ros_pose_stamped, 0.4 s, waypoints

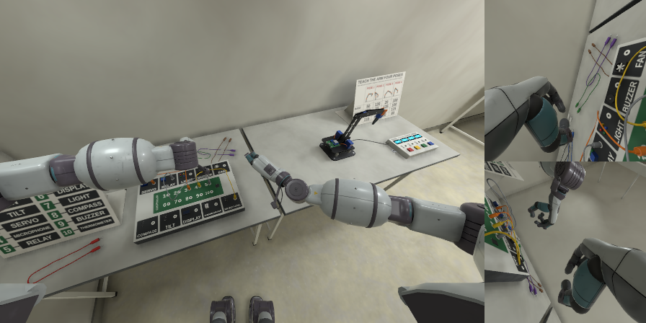R 616 -52 151, 77 27 -58, 29 66 70, 5, tips 24 40 133, 27 77 136, 9 54 93. L 619 289 174, 14 61 -78, -99 12 -8, 6, tips 24 -39 133, 26 -77 135, 9 -54 92. Base. Head 0 51. Camera 133 0 740, 63 0 -78, 0 -100 0
right_pose: {position: {x: 0.6157, y: -0.0519, z: 0.1507}, orientation: {x: 0.295, y: 0.837, z: 0.290, w: 0.358}}
right_gripper: {position: 0.0051}
right_thumb: {thumb_x: 0.0237, thumb_y: 0.0401, thumb_z: 0.1332}
right_index: {index_x: 0.0265, index_y: 0.0773, index_z: 0.1356}
right_middle: {middle_x: 0.0089, middle_y: 0.0539, middle_z: 0.0931}
left_pose: {position: {x: 0.6187, y: 0.2887, z: 0.1741}, orientation: {x: -0.635, y: 0.699, z: 0.189, w: 0.269}}
left_gripper: {position: 0.0059}
left_thumb: {thumb_x: 0.0237, thumb_y: -0.0394, thumb_z: 0.1332}
left_index: {index_x: 0.0264, index_y: -0.0774, index_z: 0.1350}
left_middle: {middle_x: 0.0089, middle_y: -0.0541, middle_z: 0.0924}
base: {forward: 0.0000, left: 0.0000, turn_left: 0.000}
head: {pan: 0.000, tilt: 0.888}

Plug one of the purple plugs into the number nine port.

right_pose: {position: {x: 0.6156, y: -0.0520, z: 0.1509}, orientation: {x: 0.294, y: 0.837, z: 0.290, w: 0.358}}
right_index: {index_x: 0.0265, index_y: 0.0772, index_z: 0.1356}
right_middle: {middle_x: 0.0089, middle_y: 0.0539, middle_z: 0.0923}
left_pose: {position: {x: 0.6963, y: 0.1921, z: 0.1786}, orientation: {x: -0.719, y: 0.686, z: 0.066, w: 0.091}}
left_gripper: {position: 0.0061}
left_thumb: {thumb_x: 0.0238, thumb_y: -0.0392, thumb_z: 0.1331}
left_middle: {middle_x: 0.0089, middle_y: -0.0546, middle_z: 0.0919}
base: {forward: -0.0001, left: 0.0001, turn_left: 0.000}
head: {pan: -0.001, tilt: 0.885}
